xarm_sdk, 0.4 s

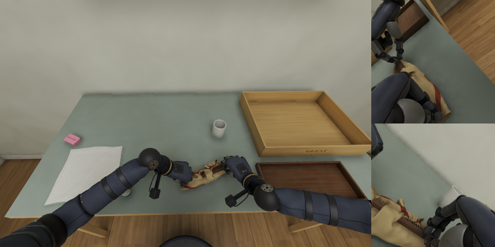R 427 -170 43, 35 12 -93, 88 29 37, 0, tips 16 43 122, 24 56 124, 6 56 124, -10 41 63, -21 39 57. L 374 11 14, 0 0 -100, -6 100 0, 0, tips 8 -50 123, 19 -42 122, 6 -47 64, -10 -43 56, -22 -42 51. Base. Head 0 49. Camera 128 0 674, 66 0 -75, 0 -100 0
right.set_servo_cartesian([427.3, -169.9, 43.0, 158.2, 0.1, 108.4])
right.set_gripper_position(0)
right.move_thumb(15.8, 42.9, 122.4)
right.move_index(23.6, 55.7, 124.4)
right.move_middle(6.4, 55.7, 124.1)
right.move_ring(-9.7, 40.7, 62.6)
right.move_little(-21.1, 39.2, 56.6)
left.set_servo_cartesian([373.5, 11.1, 14.0, 180.0, 0.2, -176.6])
left.set_gripper_position(0)
left.move_thumb(7.6, -49.7, 122.8)
left.move_index(18.6, -41.5, 122.1)
left.move_middle(6.0, -46.9, 64.3)
left.move_ring(-10.2, -43.2, 55.8)
left.move_little(-21.9, -41.9, 50.9)
base.move(0.0, 0.0, 0.0)
head.move(0.0, 48.7)

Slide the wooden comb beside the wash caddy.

right.set_servo_cartesian([428.9, -176.6, 43.2, 158.2, 0.2, 108.4])
right.set_gripper_position(3)
right.move_thumb(14.8, 42.5, 124.3)
right.move_index(23.9, 53.3, 125.3)
right.move_middle(6.5, 52.0, 125.0)
right.move_ring(-9.7, 40.7, 65.6)
right.move_little(-21.1, 39.2, 59.6)
left.set_servo_cartesian([374.0, 11.6, 12.0, 179.9, 0.0, -176.6])
left.move_thumb(16.6, -68.2, 115.7)
left.move_index(20.5, -28.2, 114.5)
left.move_middle(6.2, -45.4, 63.6)
left.move_ring(-10.2, -42.9, 55.7)
left.move_little(-21.3, -41.2, 51.1)
